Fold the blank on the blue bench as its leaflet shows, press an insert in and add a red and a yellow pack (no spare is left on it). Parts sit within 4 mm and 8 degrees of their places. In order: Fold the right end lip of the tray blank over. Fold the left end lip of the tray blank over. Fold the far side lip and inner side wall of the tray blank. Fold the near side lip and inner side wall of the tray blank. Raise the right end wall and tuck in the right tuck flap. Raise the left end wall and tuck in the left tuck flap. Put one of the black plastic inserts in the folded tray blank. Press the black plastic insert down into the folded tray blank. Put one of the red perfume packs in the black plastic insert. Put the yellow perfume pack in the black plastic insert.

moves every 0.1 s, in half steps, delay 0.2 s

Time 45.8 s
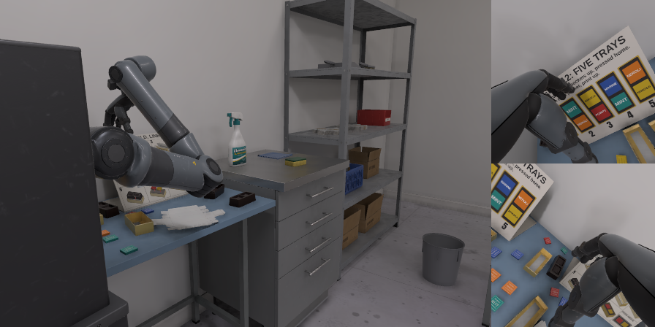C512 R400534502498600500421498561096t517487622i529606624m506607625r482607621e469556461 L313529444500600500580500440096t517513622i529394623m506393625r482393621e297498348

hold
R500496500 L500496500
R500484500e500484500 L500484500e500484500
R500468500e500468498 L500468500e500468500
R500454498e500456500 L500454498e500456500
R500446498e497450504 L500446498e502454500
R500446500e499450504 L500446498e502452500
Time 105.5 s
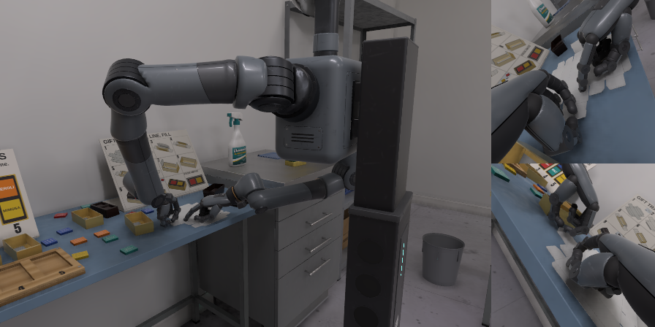C512 R461614517463593507409462517000t535577594i530612620m506541564r487537560e588574530 L436609507504599514474515405000t517465607i525446607m506457572r487460564e440499422

Ri500496502 L508480513504500499500
L509482511504500499500t500503500i500497500
L499488504t500504500i500496500
L489496492t500502500i500498500
L485512490t500506500i500494500
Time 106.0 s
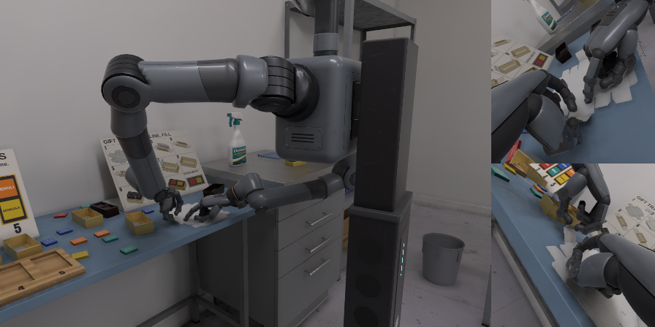C512 R460614517463592507409462517000t535577594i530611620m506541564r487537560e588574530 L438603510505598518474519405001t517466608i525441609m506456575r487460567e440497420

Ri500496502 L487526492
Ri500495502 L495532495
Ri500496501 L498526500i500499500
L500516500
Ri500496501
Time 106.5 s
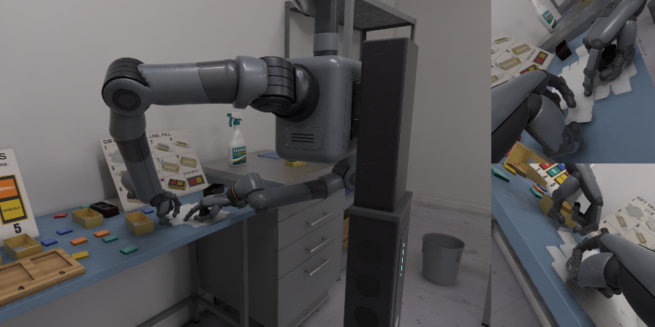C512 R460614517462592507409462517000t535577594i530611621m506541564r487537560e588574530 L435607508506598518474519405012t517473608i526434609m506456575r487460567e440499420

Ri499495502
hold
Ri499494502 L498500502500500498500t500497500i500503500
L492506503499500490500t500498499i500502499
L488508502498502482500t501495498i500504498m500500498r500500498
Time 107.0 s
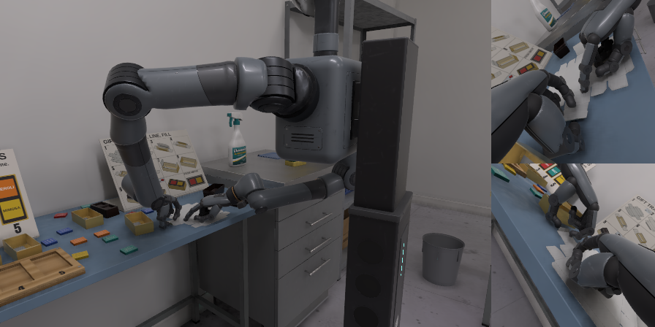C512 R460614517463592507409462517000t535577594i530611620m506541564r487537560e588574530 L435609508506598518474519405012t517474608i526434609m506456575r487460567e440501421

L490506501498502486500t500501500i500501500m500500501r500499500
Lt500499500i500502500m500500499r500500499
Lt500497499i500503499m500500497r500500497
Li500503499r500500497
Lt501496499i500504499m500500497r500500497
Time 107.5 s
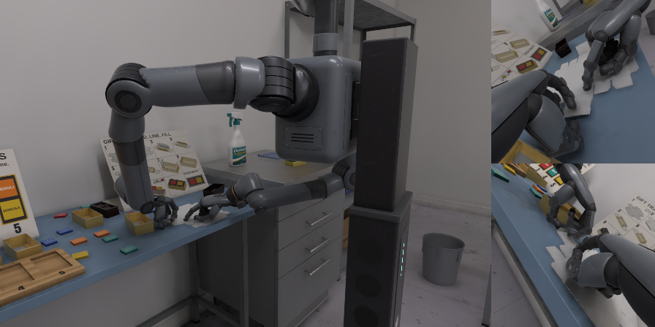C512 R460614517462592507409462517000t535577594i530610620m506541564r487537560e587574530 L434610509515597517475521405007t517471607i525438608m506456574r487460566e440500427

Ri499494502 Lt501496499i500504499m500500497r500500497
Lt500499502i500502502m500500504r500500504
Lt499498502i500502502
Lt499498502i500503502
Lt500496500i500504500
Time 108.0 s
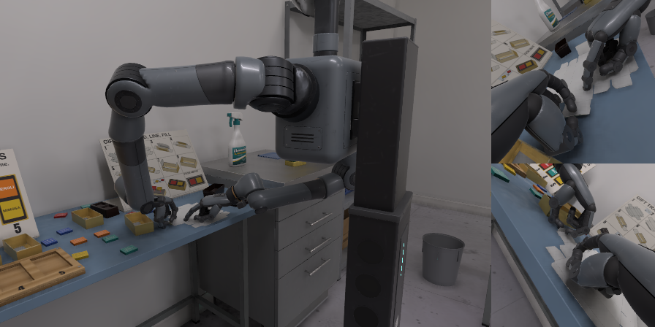C512 R460614517462592507409462517000t535577594i530610620m506541564r487537560e587574530 L434610509515597517475521405000t518466607i525443608m506457572r487460564e440500427

Lt500496500i500505500
Lt500496500i500504500
Lt500496500i500503500
Ri499494503 Lt500500499i500501499
Lt501498498i500503498m500500499r500500499
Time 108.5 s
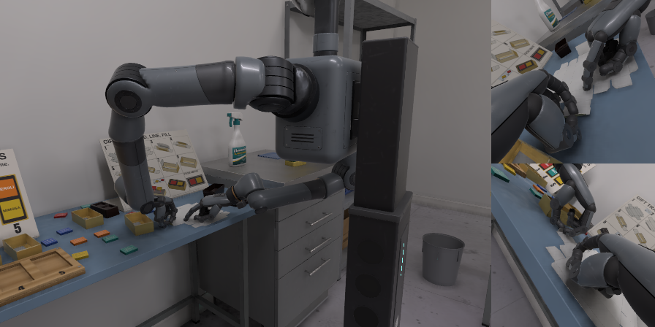C512 R460614517462592507409462517000t535577594i530610620m506541564r487537560e587574530 L434610509515597517475521405000t517461608i524448609m506456575r487460567e440500427

Lt501496497i500505496m500500497r500500497
Ri500495502 Li500505497
Lt500499499i500503498m500500497r500500497
Ri500496501 Lm500500497r500500497
Lm500500497r500500497
L500498500i500502499m500500497r500500497
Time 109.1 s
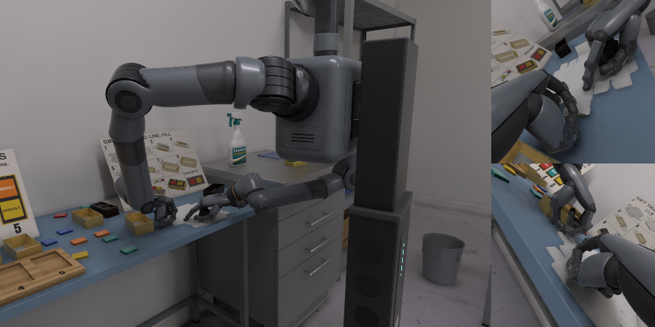C512 R460614517462592507409462517000t535577594i530610621m506541564r487537560e588574530 L434610509515597517475521405000t517461607i524448609m506456571r487459563e440500427

Ri499494502 L500496502502500498500m500500497r500499498
L502490502505500497500
L503488505507500495500
L503486506507500495500
Ri499494502 L505486507507500495500i500502499
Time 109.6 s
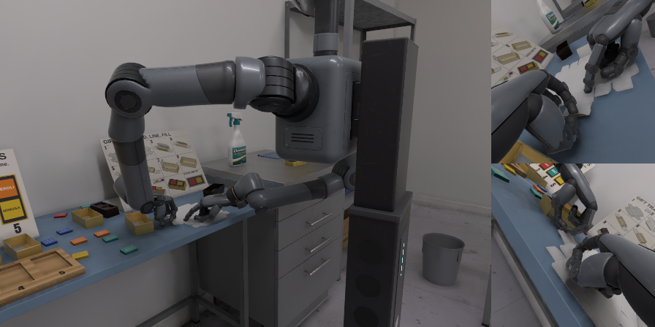C512 R460614517462592507409462517000t535577594i530610621m506541564r487537560e588574530 L434608509516597519475523406000t517461607i524449608m506456567r487459560e440500427

L507486509507500493500
L509488511507500493500t501498500
L510490514507500493500t501497499
L510492514507500495500i500502499r500500499
L512496514507500495500m500500499
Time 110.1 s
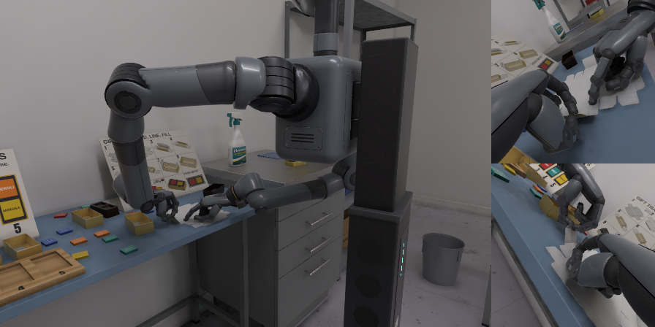C512 R460614517462592507409462517000t535577594i530610621m506541564r487537560e587574530 L436604512522594526477531408000t517461607i524449608m506456567r487459560e440501425

L512498514507500493500t501496499i500503499r500499499
L512500514507500493500i500503498m500499498r500499499
L510504514507500495500t501495498i499504497m500499498r500499498
Ri499494501 L509506511507500495500i500505497
L507506509507500495500m500500499
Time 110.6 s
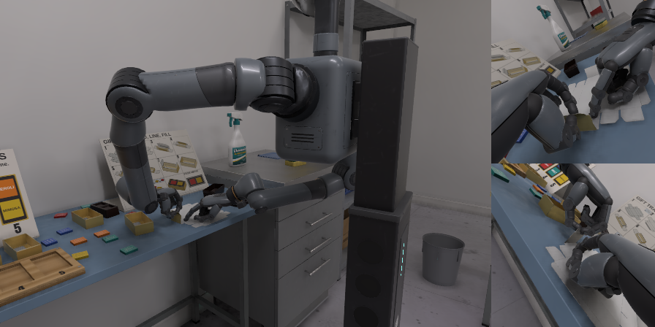C512 R460614517462592507409462517000t535577594i530610621m506541564r487537560e588574530 L440603515527591532479538410000t517461607i524449609m506456565r487458558e440503426

L505506507i500506496m500500499
hold
R502506500 L499502504501500506500t501498499i500503498
L499502506502502516500t500501500i500501500m500500501e501492496
L497502508501504524500i500499500
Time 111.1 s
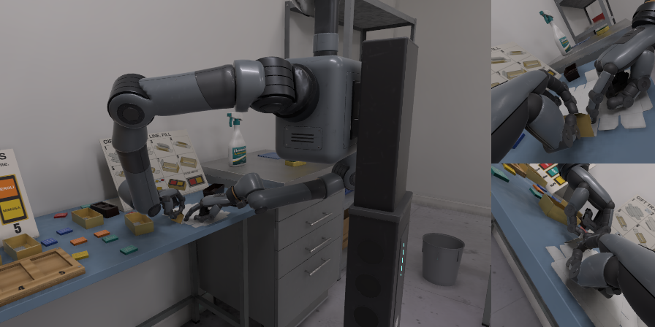C512 R460614517463592507409462517000t535577594i530610620m506541564r487537560e587574530 L441604518529589535479541411000t517460607i524448609m506455564r486457557e440506426

Ri499494503 L497502508500506526500t500502500i500498500
L497504506495506522500t500501500i500499500
L495504503484504516500t500501500i500499500
L494506499478502511500t500507502i501491500m500501502r500501502
L493512491479500507500t500515501i501485500m500501505r500501505
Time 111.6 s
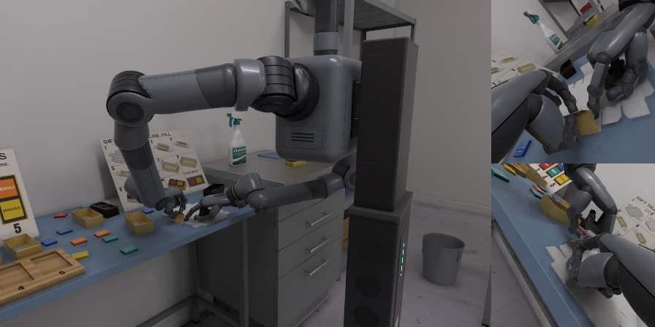C512 R460614517462592507409462517000t535577594i529610621m506541564r487537560e587574530 L440605519512594532468534412000t517462607i525447609m506455565r486457557e440505425

L491514481483500506500t500512500i501486499m500501507r500502506
L487508474487500504500t500505500i500494500m500500506r500501506
L485498474i500500501m500500502r500501505
L485486478496500499500i500502500m500500503
R500498500 L488468484498500500500m500500503
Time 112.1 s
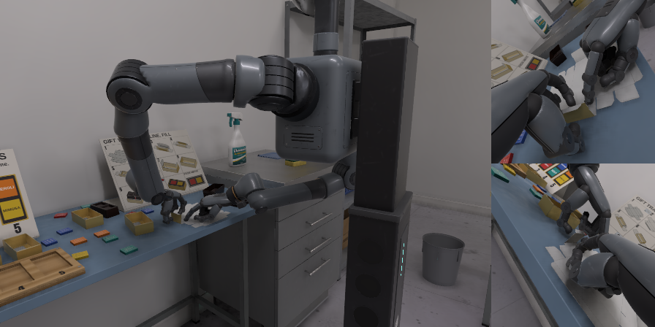C512 R460614517462592507409462517000t535577594i529610621m506541564r487537560e588574530 L437607514506598517466518408014t517474608i526432609m506456572r487459564e439499429

R500484502 L493452493
R500480502 L498456498
R500486500500498498500i500501500 L500476500
Ri501505498
hold
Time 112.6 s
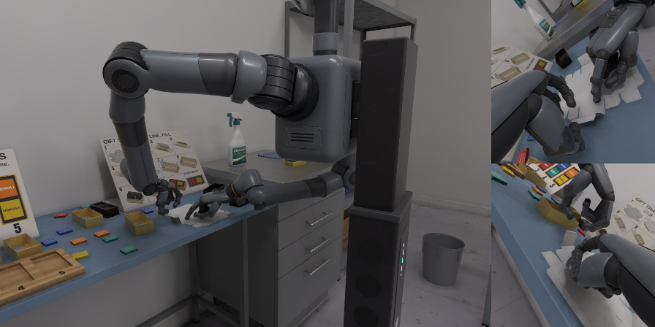C512 R460611517463593507409463517000t535577594i529604623m506541564r487537560e587574531 L435598511506598516466517407012t517474608i526434609m506456575r487460566e440490426

hold
hold
R500500500i500501500
hold
hold
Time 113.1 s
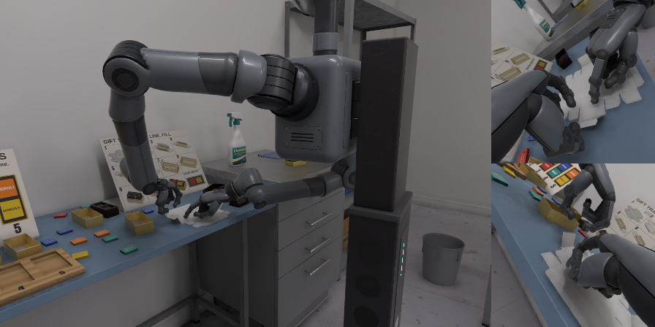C512 R460610517464593507408463516000t535577594i529609621m506541564r487537560e587573532 L435598511506598516466517407012t517474608i526434609m506456575r487460566e440489426

hold
hold
R494484511505490497500 L496494512496484499500t500506500i500494501
R487470524511478491500 L493490523494470499500t501508500i501492500
R485466532514472490500 L492492529492464499500
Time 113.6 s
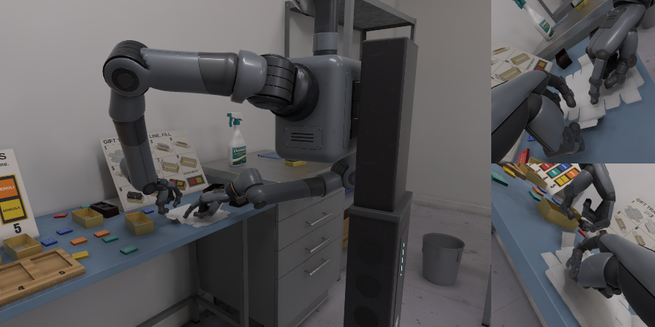C512 R460610517464593507408464515000t535577594i530610621m506541564r487537560e587573532 L435598511506599516468517407012t517474608i526434609m506456575r487460566e440489426

R489470537514472490500 L492496529490464497500
R489474539514472490500 L494498529490464497500i500499500
R490478541512472489500 L494500531492464499500
R492480543512472489500 L490502529492464499500
R492480545514472490500 L488502529492464499500
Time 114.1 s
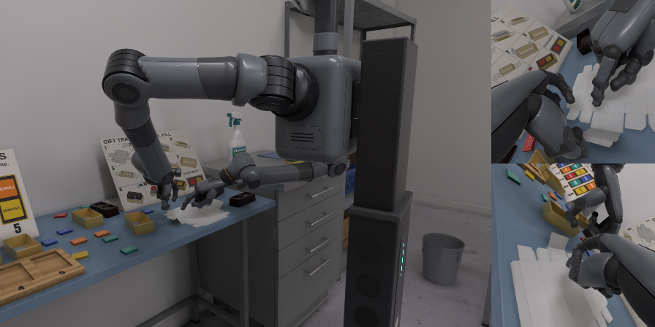C512 R457603527470595510405472487000t535577594i530610621m506541564r487537560e579568553 L434597519504599509500509400024t518481608i526426609m506456575r487460566e440494423

R494486546514472490500 L490502531492464499500
R498488546512472489500 L490504531492464499500
R502490547512472489500 L490506531492464499500
R504492547514474490500 L492508529492464499500
R504494547514472490500 L492508529492464499500
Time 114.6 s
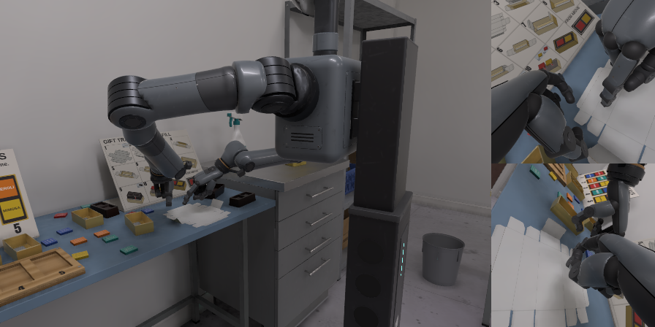C512 R457599539476596515410484460000t535577594i530610621m506541564r487537560e573554573 L431597528504600503534501406024t518481608i526426609m506456575r487460566e440507423

R504496547512472489500 L494510529492466499500
R506502547512474489500 L494514527492466499500
R508506547514474490500 L494520525492464499500
R510514542514472490500 L493524519492464499500
R511518536512474489500 L494524513492468499500
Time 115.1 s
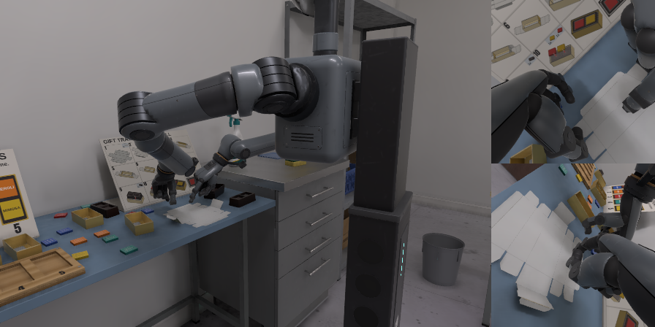C512 R458599552480596522422498437000t535577594i530610621m506541564r487537560e569538585 L429601536507600496563493422024t518481608i526426609m506456575r487460566e441514432

R507512521507484495500 L497516506496480499500
hold
hold
hold
hold
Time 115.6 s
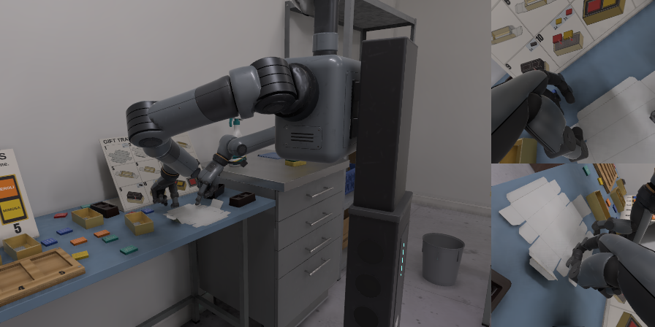C512 R460601559482595525433507426000t535577594i530610621m506541564r487537560e566531588 L427605538509599494576489436024t518481608i526426609m506456575r487460566e443520440

hold
R498510498500500498500 L505518497505500507500t499503500i500497500
R498520498 L509532493510498514500e506526489
R500522498 L509532493507498511500
R500520500 L505520497503500505500t500501500
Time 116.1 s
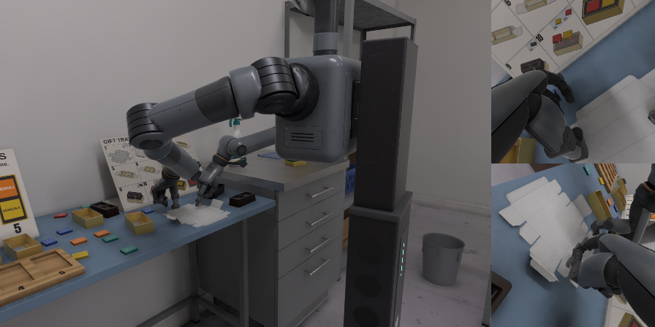C512 R460603558482595525433507426000t535577594i530610621m506541564r487537560e566531588 L428607538505600496577494436026t517483608i527424609m506456575r487460566e443521439

R500514500e496500499 L505510497
R502510500 L507502495
R502510500 L507500495
R502510500 L505502495
L503502496
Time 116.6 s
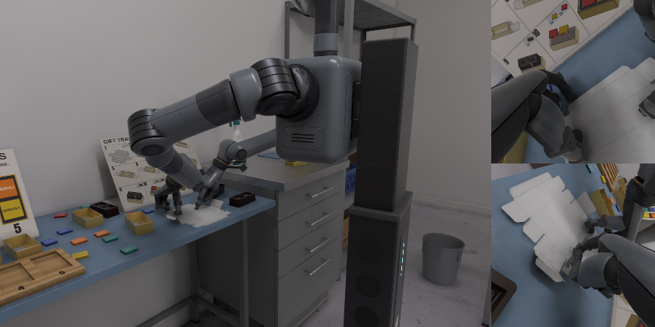C512 R460606558482595525433506426000t535577594i530611621m506541564r487537560e565532588 L429611537501600499577498436028t517484608i527423609m506456575r487460566e444524438

Ri500499500 L503500496
L500494498498500498500
L500488500497500495500
L500482500495500495500i500501500
L500478500495500493500t500497499i500503500
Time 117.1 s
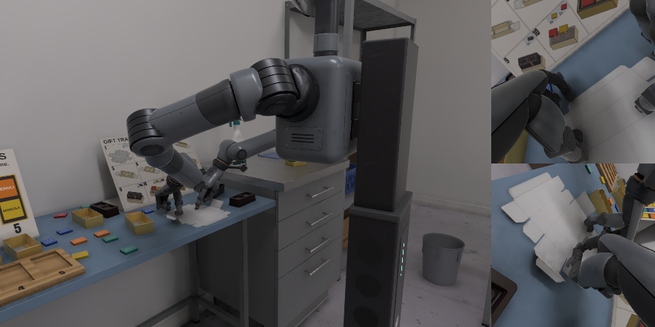C512 R460606558481595524433505426000t535577594i530611620m506541564r487537560e565533588 L431610536502600498577497436029t517484608i527422609m506456575r487460566e444524437

L500478500495500493500t500498500i500502500
Ri500498501 L502480498495500493500t501495499i500504499m500500498r500500499
L505480495497500495500t501494499i500506498m500500497r500500497
L505482495t500494499m500500497
L495490503t500495499i500505499m500500497r500500497
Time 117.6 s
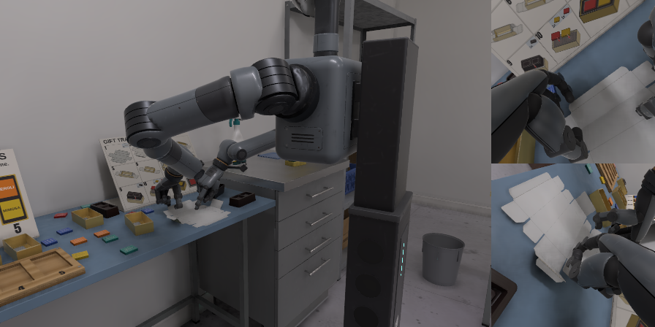C512 R460606558481595524433505426000t535577594i530611620m506541564r487537560e565533588 L431604535508600494577490436024t518481607i527425608m506456574r487460566e442520437

L484498514t499504501i500497502m500500503r500500503
Ri500498501 L479514517
L484526512e503506521
L495534503t500502500i500499500e504510513
L502530498500500500500e505516505
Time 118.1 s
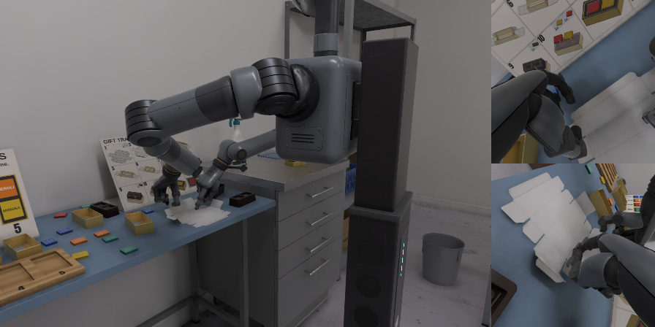C512 R460606558481595524433505426000t535577594i530610621m506541564r487537560e565533588 L429604537508599493577489436023t517480608i526426609m506456575r487460566e442519439

L512522489
Ri500497500 L518508486
L518502484
L518500486
Ri500496501 L518498486
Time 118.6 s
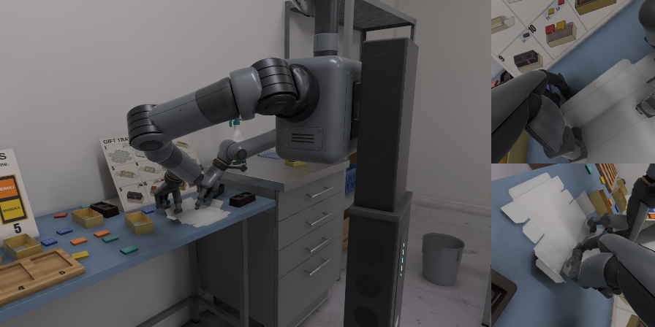C512 R460606558481595524433505426000t535577594i530610621m506541564r487537560e565533588 L431609536508599493577489437024t517481607i526426609m506456575r487460567e443522439

L518494486
L516490488
L512484489
Ri500496502 L512486489
L514490490
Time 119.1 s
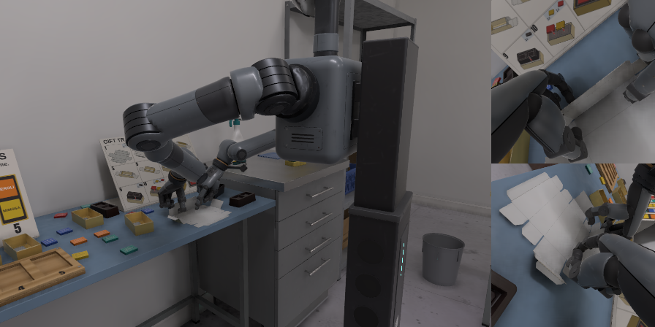C512 R460606558481595524433505426000t535577594i529609620m506541564r487537560e565533588 L435607532508599493577490437024t517481607i526426609m506456575r487460567e443521435

L514494490
R502508502i500497502 L511496491t500497500i500503500
R504498501 L500498498503500505500t500495500i499505500
R506488499503500494500i500498501 L491498507505500509500e500500500
R511488493495500489500 L491500507i499505500
